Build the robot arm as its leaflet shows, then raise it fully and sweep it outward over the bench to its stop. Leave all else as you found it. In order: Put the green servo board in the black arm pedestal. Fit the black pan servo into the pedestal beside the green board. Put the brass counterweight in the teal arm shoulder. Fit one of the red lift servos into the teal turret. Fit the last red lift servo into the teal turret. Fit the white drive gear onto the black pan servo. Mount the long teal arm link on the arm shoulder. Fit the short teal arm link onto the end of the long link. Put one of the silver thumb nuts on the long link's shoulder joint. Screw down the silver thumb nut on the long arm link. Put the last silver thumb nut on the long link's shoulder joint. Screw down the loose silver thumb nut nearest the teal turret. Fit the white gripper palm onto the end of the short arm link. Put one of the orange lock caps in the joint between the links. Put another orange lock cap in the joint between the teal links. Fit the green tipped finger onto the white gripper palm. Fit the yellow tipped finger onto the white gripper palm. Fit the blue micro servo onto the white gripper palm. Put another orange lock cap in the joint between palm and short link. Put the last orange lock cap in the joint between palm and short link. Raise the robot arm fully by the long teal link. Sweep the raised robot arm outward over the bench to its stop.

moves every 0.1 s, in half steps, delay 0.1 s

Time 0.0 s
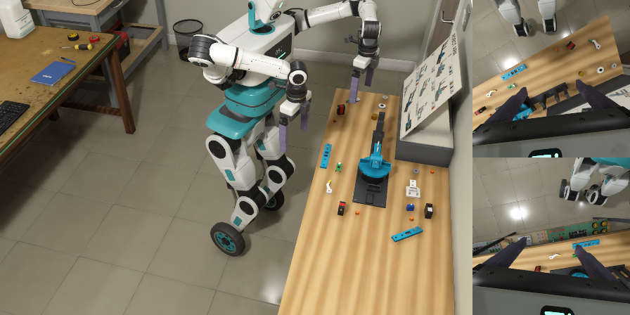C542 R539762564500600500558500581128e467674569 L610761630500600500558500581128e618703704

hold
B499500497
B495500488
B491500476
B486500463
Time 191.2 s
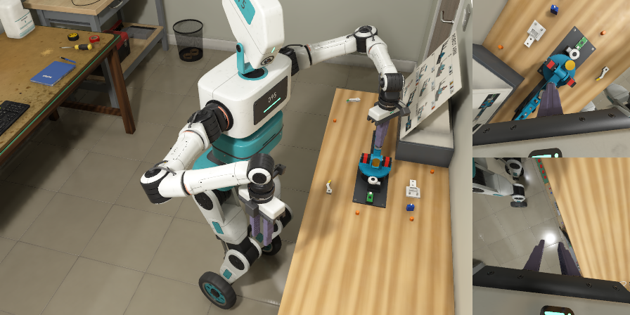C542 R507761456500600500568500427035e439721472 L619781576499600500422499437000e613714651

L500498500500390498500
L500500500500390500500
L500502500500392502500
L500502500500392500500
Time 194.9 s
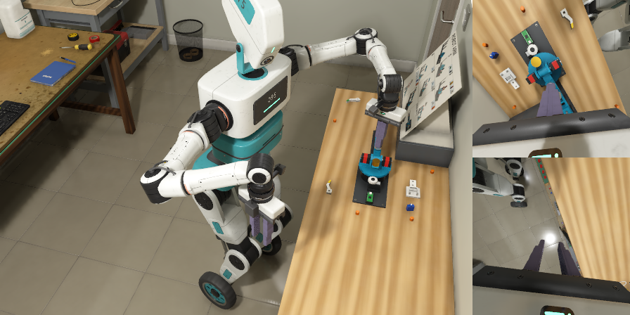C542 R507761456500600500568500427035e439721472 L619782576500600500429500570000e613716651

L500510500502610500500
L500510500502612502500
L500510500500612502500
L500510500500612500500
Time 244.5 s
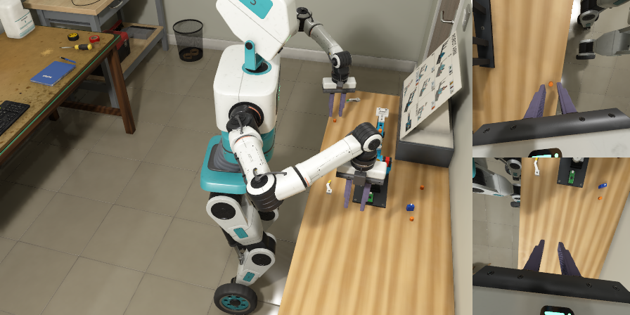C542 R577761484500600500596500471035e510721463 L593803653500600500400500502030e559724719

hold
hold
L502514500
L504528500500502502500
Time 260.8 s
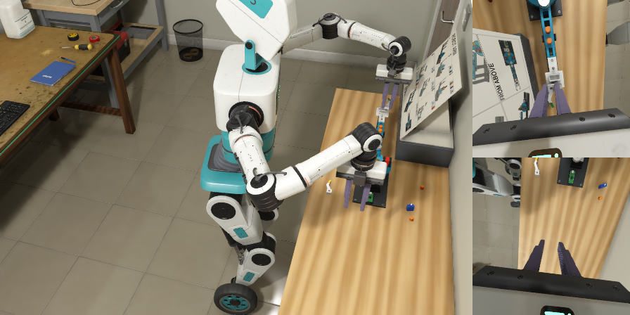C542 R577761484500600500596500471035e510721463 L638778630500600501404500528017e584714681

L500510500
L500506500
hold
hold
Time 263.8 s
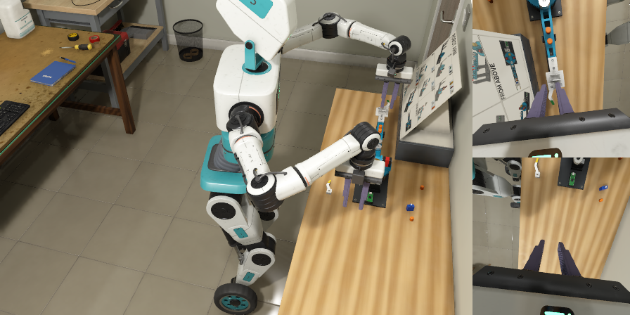C542 R577764488500600500596500471035e510721463 L638776631500600501404500528023e583713682

R492546591 L462478571
R493552601 L455478582
R493556601 L452478588
R491558602e548496515 L450478590
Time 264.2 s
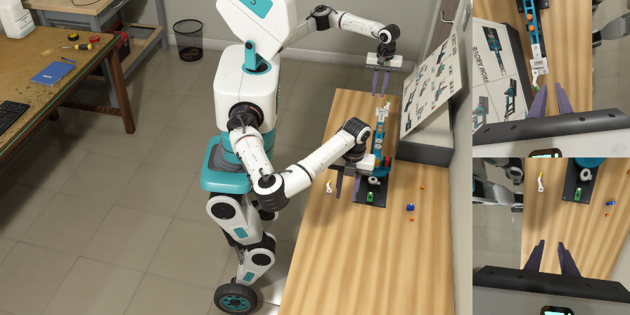C542 R575773506500600499596499471035e515723464 L630771645501600501404501528023e576711697

R493558601e559500519 L450478592
R496558603e569506526 L450478592
R498560603 L448480592
R498558591 L448482590
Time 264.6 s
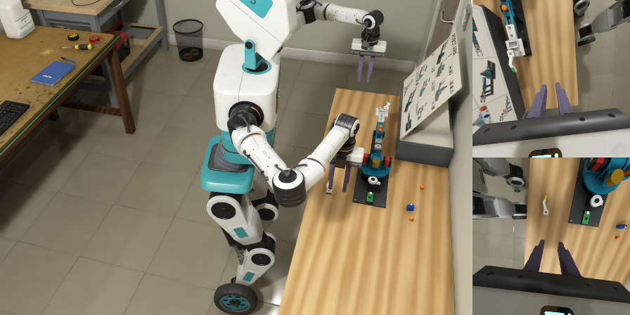C542 R574786529500600499596500471035e529723469 L619766665501600500404501528023e563712714

R494552575 L450482588500500502500
R494544555 L455486580
R498536534 L463490565500500502500
R500528516 L473492547
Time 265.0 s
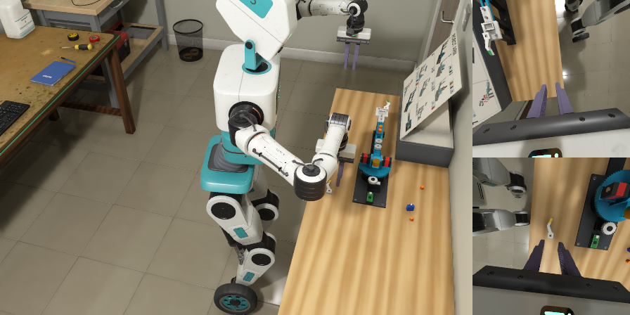C542 R572798545500600499596500471035e542727477 L608763684501600500404501528023e548716725

R500518504 L480494535
R500508500 L486498520
R500502500 L495500509
hold
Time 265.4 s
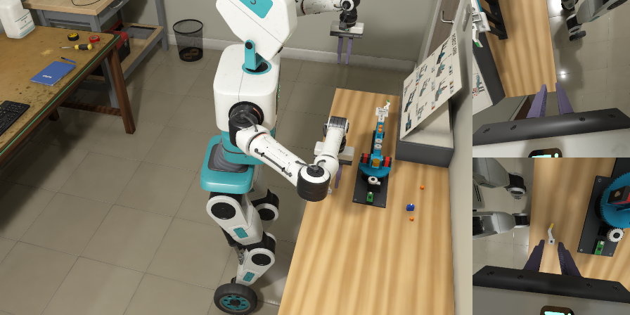C542 R572802547500600500596500471035e544729478 L603762692500600500404500528023e542719729

L500500500
hold
R500508498
R500522498500498500500
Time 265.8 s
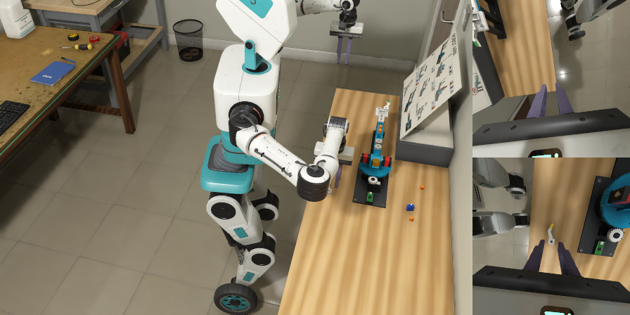C542 R572802547500600500596500471035e544729478 L603762692500600500404500528023e542719729

R500532498
R500534498
R500526498e502506504
R500518500 Le498496500
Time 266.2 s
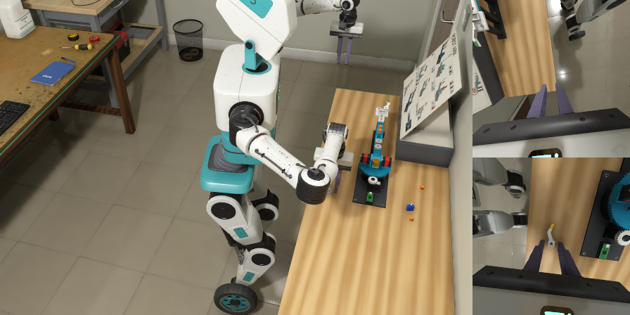C542 R572809547500600500596500471035e544732478 L603762692500600500404500528023e542719729

hold
R500504500
R500502500
hold
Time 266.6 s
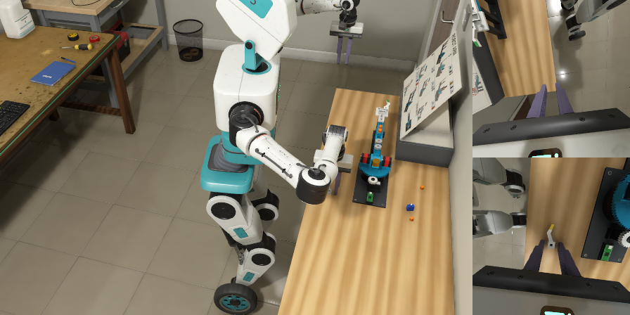C542 R572811547500600500596500471035e544732478 L603762692500600500404500528023e542718729

hold
R500500500500500500465
hold
hold
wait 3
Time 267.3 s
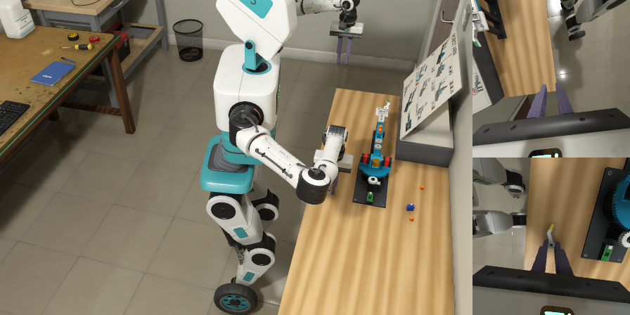C542 R572811547500600500596500471017e544732478 L603762692500600500404500528023e542718729

R500492500
R500478500
R500460500
R500442498
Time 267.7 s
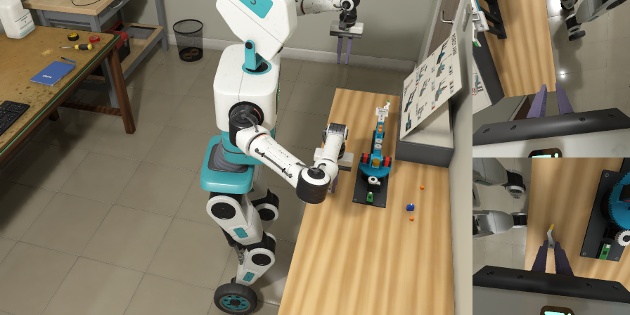C542 R572807547500600500596500472017e544731478 L603762692500600500404500528023e542718729

R500426498
R502416498
R502422500
R500440500
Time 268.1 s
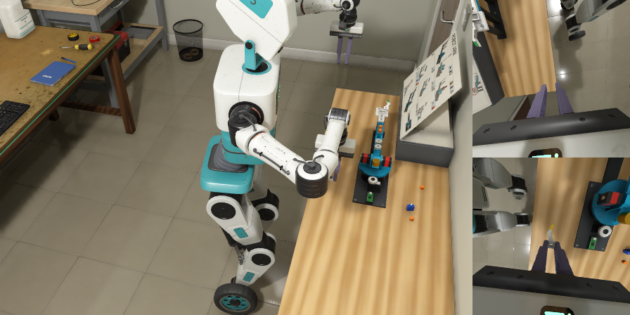C542 R573791547501600500596499472017e543725477 L603762692500600500404500528023e542718729

R500462500
R500478502
R500488502
hold
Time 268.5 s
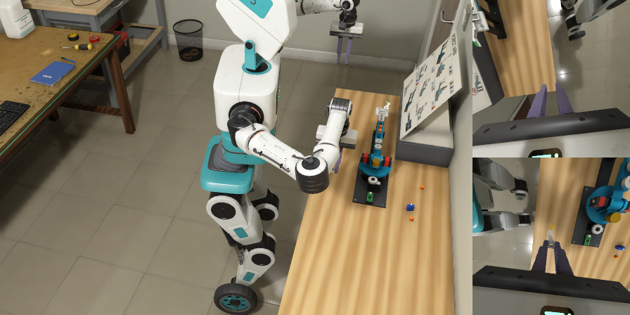C542 R572783547500600500596500472017e543721478 L603762692500600500404500528023e542718729

hold
R500500500
hold
B500500503
B500500513
B500500527
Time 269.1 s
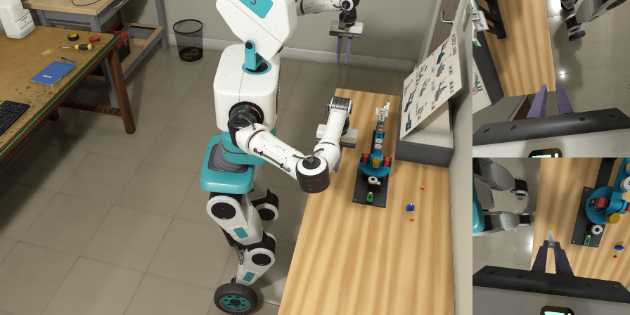C542 R573783547500600500596500472017e543720478 L602762693500600500404500528023e542718729

R500500502 L498500502 B500500541
B500500553
R500500502500498500500 L498500502 B500500562
B500500568
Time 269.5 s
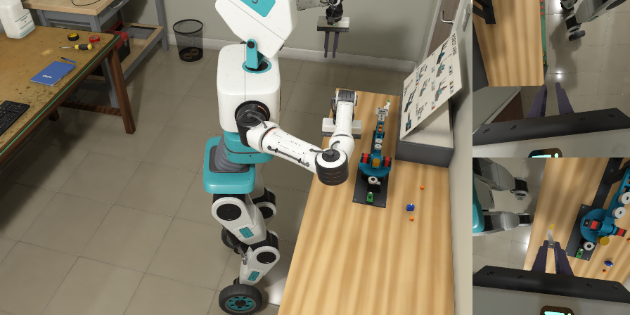C542 R579783559500600500599500486017e557720485 L588762707500600500401500514023e526718734

B500500572
B500500572
B500500569
B500500564
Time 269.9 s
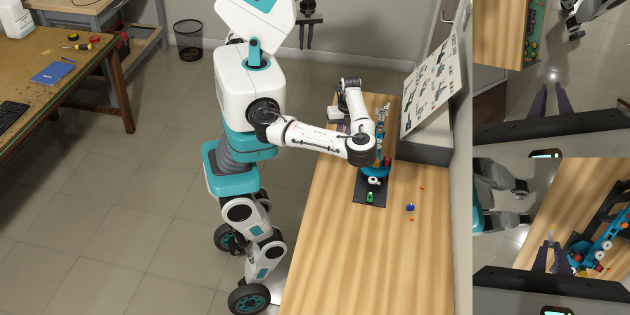C542 R586783579500600500600500508017e581720502 L563762726500600500400500493023e496718739

B500500556
B500500545
B500500531
L502500500 B500500517
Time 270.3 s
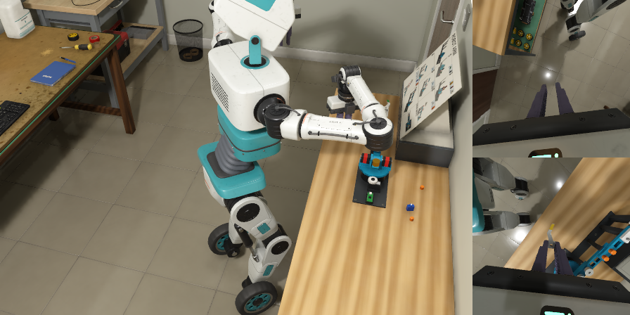C542 R588783595500600500597500524017e596720519 L542762735500600500403500477023e472718737

R502500498
L504500498
hold
L500500500
